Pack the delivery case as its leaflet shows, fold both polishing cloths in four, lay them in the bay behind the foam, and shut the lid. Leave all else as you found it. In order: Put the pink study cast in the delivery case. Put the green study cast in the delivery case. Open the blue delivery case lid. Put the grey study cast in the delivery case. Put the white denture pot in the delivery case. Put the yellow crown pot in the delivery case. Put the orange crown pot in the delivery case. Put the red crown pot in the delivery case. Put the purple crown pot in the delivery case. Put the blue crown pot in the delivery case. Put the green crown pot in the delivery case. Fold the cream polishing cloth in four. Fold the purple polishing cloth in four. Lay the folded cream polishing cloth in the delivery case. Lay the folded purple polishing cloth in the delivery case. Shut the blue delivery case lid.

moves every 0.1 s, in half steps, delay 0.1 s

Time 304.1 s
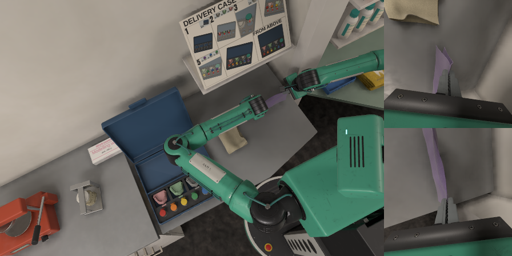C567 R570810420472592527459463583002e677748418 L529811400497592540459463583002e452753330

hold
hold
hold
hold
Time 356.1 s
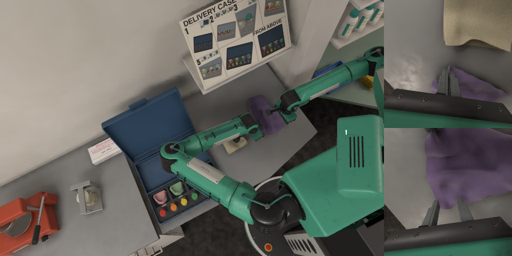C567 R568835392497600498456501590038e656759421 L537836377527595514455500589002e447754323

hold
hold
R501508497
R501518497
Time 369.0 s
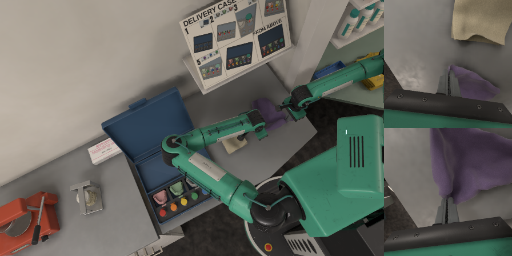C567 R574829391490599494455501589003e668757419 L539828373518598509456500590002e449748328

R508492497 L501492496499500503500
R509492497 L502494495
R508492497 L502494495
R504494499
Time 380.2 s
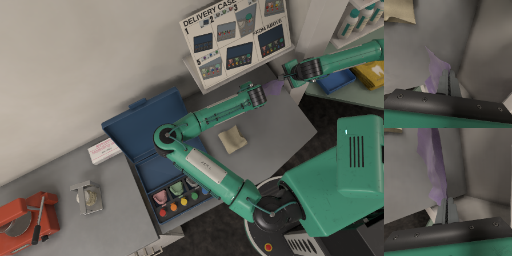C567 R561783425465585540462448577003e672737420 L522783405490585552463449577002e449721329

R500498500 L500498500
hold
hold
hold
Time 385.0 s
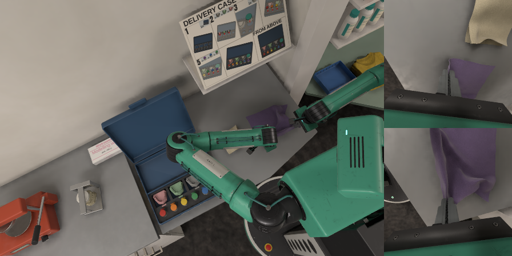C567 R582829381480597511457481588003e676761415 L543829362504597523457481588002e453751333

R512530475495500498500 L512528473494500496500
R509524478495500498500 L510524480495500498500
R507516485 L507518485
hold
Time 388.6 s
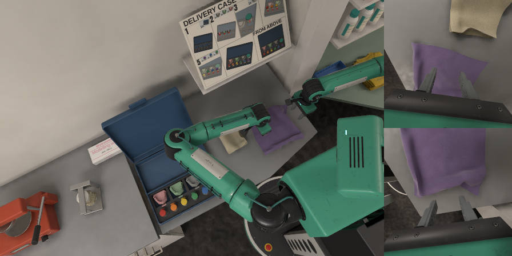C567 R584822395488599494456500590048e680753415 L540823376512599507456500590049e452745333

R499498498
hold
hold
hold
R488504489 L499508496500502500500
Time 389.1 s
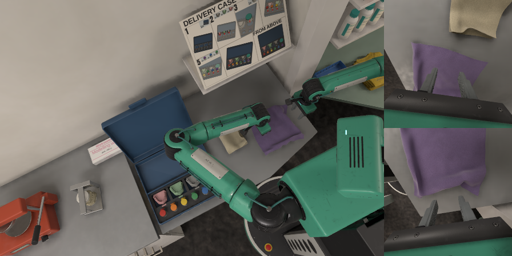C567 R584822395488599494456500590046e680753415 L540823376513599506456500590046e452745333

R474512481501502502500e469508509 L498520494501504497500
R465522478499506503500 L496528495501506497500
R462528477499506503500 L494534494501506497500
R467532480499506503500 L496536495501506497500
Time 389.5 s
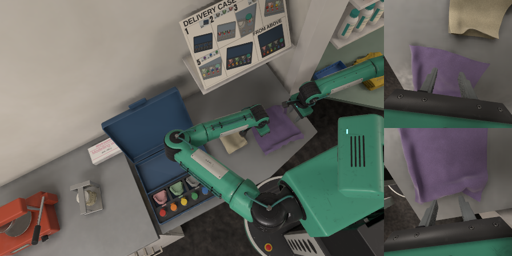C567 R579825392487599494458500591046e675755417 L540826376514599506458500591046e452746332

R473534484499506504500 L499534496501506497500
R483538489501506504500 L501536496501506497500
R493538492501504502500 L501534496
R497532497 L501526497
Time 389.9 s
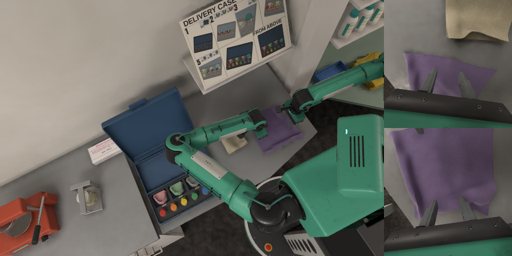C567 R573834389484599494462500592046e669761417 L539835375516599506463500593046e452752331

R499522498 L500516500
R501512497 L499508498
hold
hold
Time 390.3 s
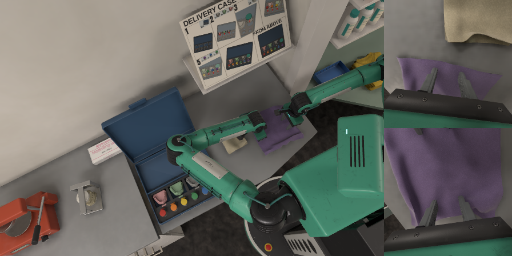C567 R573839389484599494463500593046e669764416 L539839375516598506463500593046e453754331

hold
R499498498
hold
R499500498 L501502497
R499502498
R499504498 L502502499
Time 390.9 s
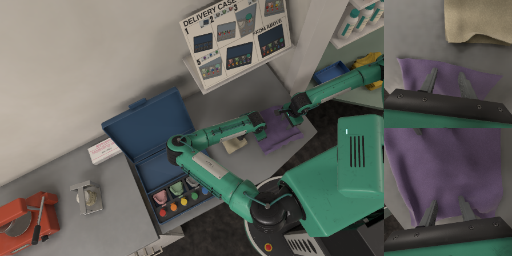C567 R572840389484599494463500593046e669764416 L539840375516598506463500593046e453755331

R499504498500500500492 L500502500500500500494
hold
R501502496
R501504496 L501500497502500499497
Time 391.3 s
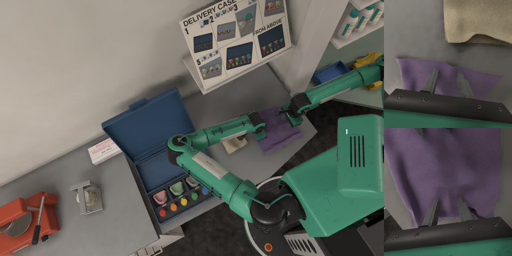C567 R572840389484599494463499593038e668765416 L539840375516598506463500593040e453755331

L501502497
L501504497
R499504498500500500494 L501504497500500500495
hold
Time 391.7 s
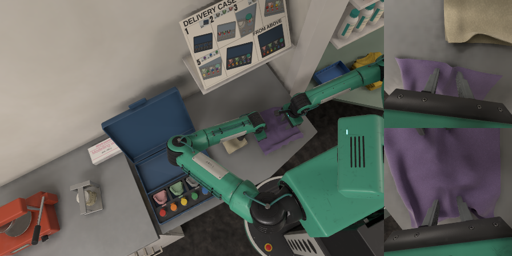C567 R572840389484599494463499593037e668765416 L539840375516598507463500593032e453755331

hold
hold
R501502497498500501493 L500502500500500500493
hold
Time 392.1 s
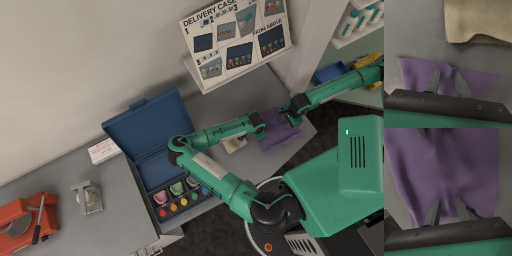C567 R572840389484599494463499593025e668765416 L539840375516598507463500593025e453755331

L499504498
R501504497
R501504497499500498493 L499502498500500500493
hold
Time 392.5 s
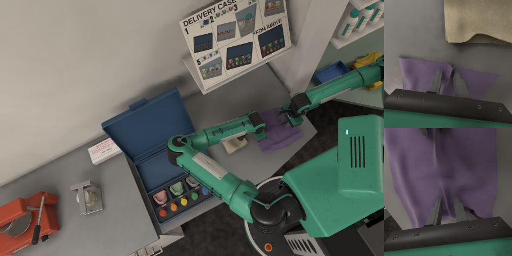C567 R572840389483598494463500593019e669765416 L539840375517598507463500593018e453755331

R501502497 L500504500
R501502497500500500500
R501504497500500500493 L499504498500500500493
L499502498
hold
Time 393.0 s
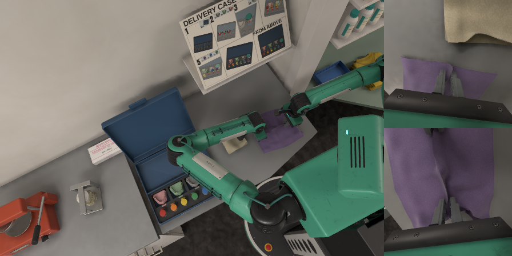C567 R572840389484598494462500593012e668765416 L539840375517598506463500593012e453755331

L499504498
R501502497500500500496 L499504498501500502496
hold
hold
R501504496
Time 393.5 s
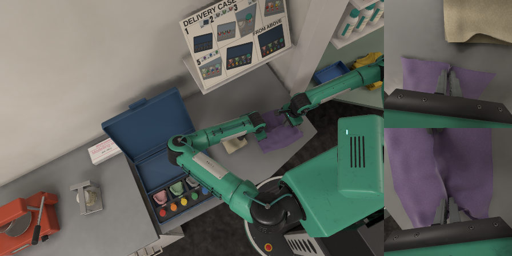C567 R572840389484598494462499593006e668765416 L539840375516598507463500593006e453755331

R501504497499500498495 L501502497
hold
L501504497
L501504497500500500495
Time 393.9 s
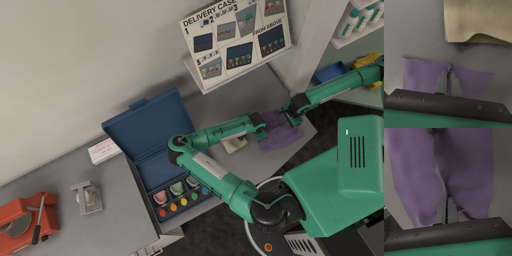C567 R572840388484599494462500593002e668765416 L539840375516599507463500593006e453755331

R501502497
hold
hold
R499504498
hold
L499502498
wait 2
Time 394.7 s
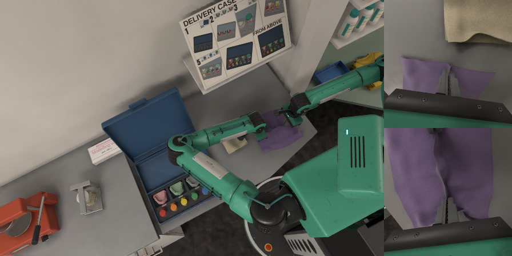C567 R572840388485599494462500593002e668765416 L539840375516599507463500593002e453755331

R500492500501500502500 L499490498
R499478503503500503500 L498478501502498499500
R498464505505498502500 L497466503504498501500
R496456508505498502500 L498458505507498502500
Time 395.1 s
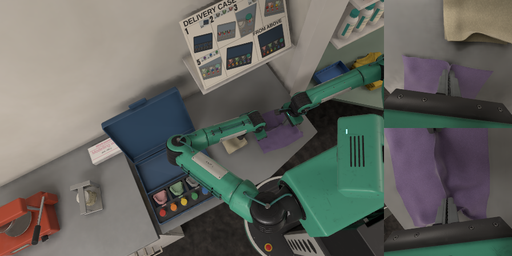C567 R572836389483598496462498592002e669763416 L539836376516598508462498593002e452753330

R494454513508498504500 L496458512510496503500
R490458520510498505500 L491460518510496505500
R488460525513498506500 L489462523511498507500
R485462531513496506500 L488462527513498506500
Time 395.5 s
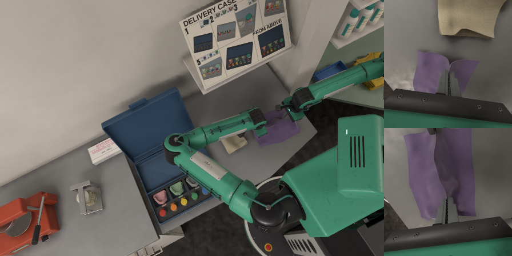C567 R570828393480598501461491592002e669760417 L537828379513598515460491591002e451750330

R486464532512496504500 L487462530513498506500
R485464535512498504500 L485466531513498506500
R485466535515498506500 L485466531515496506500
R484468533515498506500 L487468530515496506500e499478504
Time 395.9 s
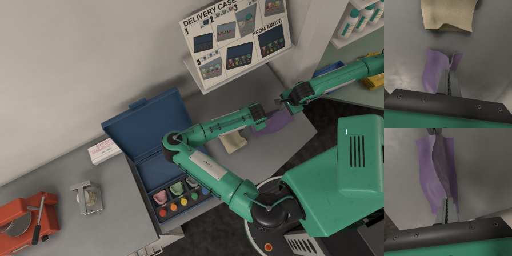C567 R566819402476596511459479589002e669755419 L534820387507596526459479589002e450744331

R482468534513498506500e496480506 L487468530513498506500
R483468536513498506500 L486466532513498506500
R483470536513498508500 L483468536513498506500
R482474534513498508500 L483474531513498506500
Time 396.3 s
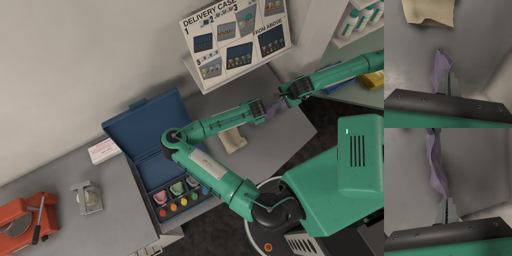C567 R562812410470593520459469586002e669751420 L531813395502594535459469586002e451739332

R486478528510498505500 L488478525512498504500
R492484520508498504500 L491486518508498504500
R495492510505500502500
L500496500
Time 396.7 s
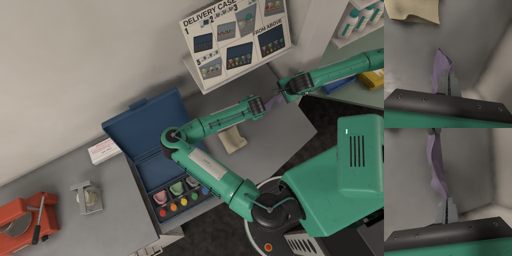C567 R560809415468591525459463583002e669750420 L529810399500592540459463583002e451737332

L499498498
R501498496
hold
hold
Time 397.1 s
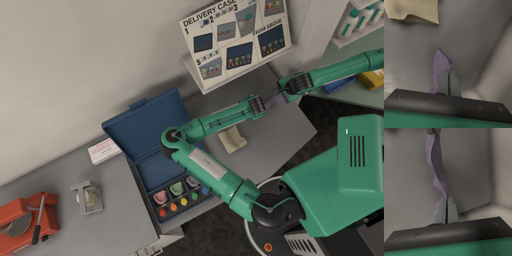C567 R560809415468591525459462583002e669750420 L528810400499591540459463583002e451737332

hold
hold
hold
hold
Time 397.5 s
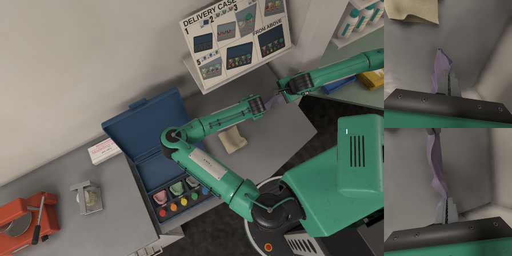C567 R560809415468591525459462583002e669750420 L528810400499592540459463583002e451737332

hold
hold
hold
hold
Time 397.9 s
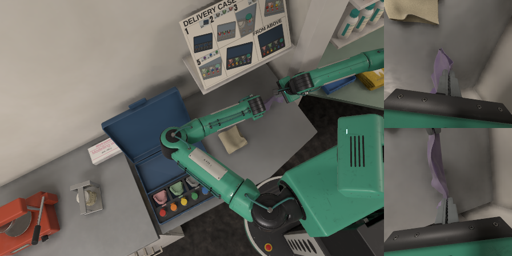C567 R560809415468591525459462583002e669750420 L528810400500592540459463583002e451737332

hold
hold
R503504490 L503504490
R507510483 L507510485
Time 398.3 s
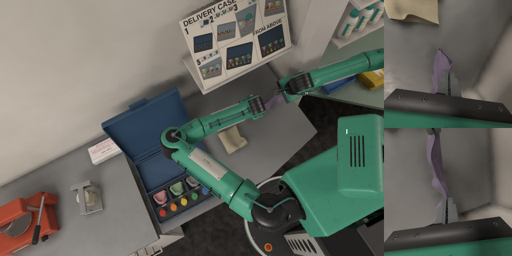C567 R560809415468591525459462583002e669750420 L529810399500591540459463583002e451737332

R511514477 L511516477503500501500
R514518472502500499500 L514518474
R514520472 L514520472
R512522473 L513520470
